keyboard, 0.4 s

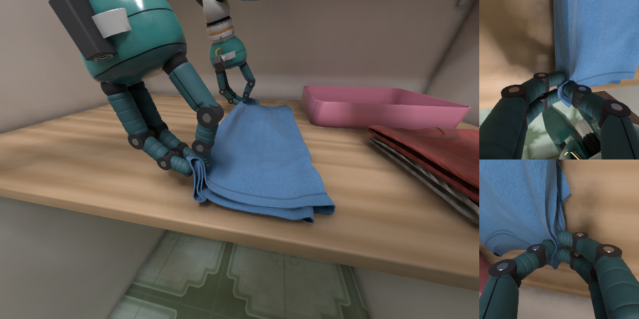R 1 101 491, 26 94 22, -96 21 21, 0, tips 0 -13 146, 12 5 146, -12 3 147. L -55 96 158, 31 95 -7, 93 -31 -20, 0, tips 0 12 145, 12 -2 147, -12 -2 145. Base. Head -24 32. Camera 944, 0 53 85, 100 0 0

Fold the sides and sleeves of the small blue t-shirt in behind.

R> a14 f11 w4 k2 l1 L> a10 f14 w3 l1
